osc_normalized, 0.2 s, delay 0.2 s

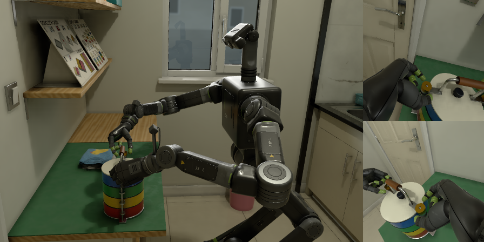R 525 88 196, -29 71 -64, 93 38 0, 24, tips 15 19 124, 15 73 125, 6 43 72, -10 41 63, -21 40 57. L 518 271 195, 29 -71 -64, -92 -38 0, 22, tips 15 -21 124, 15 -72 125, 7 -44 75, -10 -40 66, -21 -39 60. Base. Camera 432 1233 700, -11 -94 -31, -99 11 3

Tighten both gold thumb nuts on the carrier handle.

[0.000, 0.001, -0.002, -0.002, 0.001, -0.110, 0.70, -0.001, 0.033, -0.007, 0.001, -0.027, 0.000, 0.000, 0.000, 0.000, 0.000, 0.000, 0.000, 0.000, 0.000, 0.000, 0.000, 0.000, 0.000, 0.000, 0.000, 0.000, 0.55, 0.000, 0.000, 0.000, 0.000, 0.000, 0.000, 0.000, 0.000, 0.000, 0.000, 0.000, 0.000, 0.000, 0.000, 0.000, 0.000, 0.000, 0.000]
